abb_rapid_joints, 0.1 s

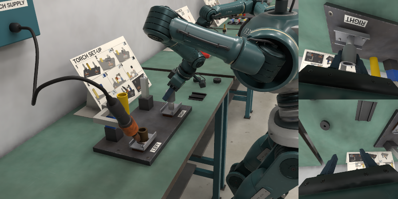R joints 118 72 -111 128 -96 70 -137, 428 -259 1045, 41 11 -91, -26 97 0, 69. L joints 115 16 -125 126 57 -66 119, 421 50 956, 57 -2 -82, 3 100 0, 37. Torso joints 410. Base. Camera -2 1069 1460, 41 -81 -42, -91 -42 -7
T_ROB_R: MoveAbsJ [118.4,71.6,-111.1,128.5,-96.3,70.5,-136.9], vmax, fine, tool0;
T_ROB_R: g_MoveTo 69.5;
T_ROB_L: MoveAbsJ [114.8,16.0,-125.2,126.2,57.0,-65.9,118.9], vmax, fine, tool0;
T_ROB_L: g_MoveTo 37.4;
Set_torso [409.5];
Set_base [0.0,0.0,0.0];

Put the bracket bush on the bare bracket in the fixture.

T_ROB_L: MoveAbsJ [114.8,15.7,-125.2,126.3,56.6,-66.4,119.3], vmax, fine, tool0;
T_ROB_L: g_MoveTo 32.4;
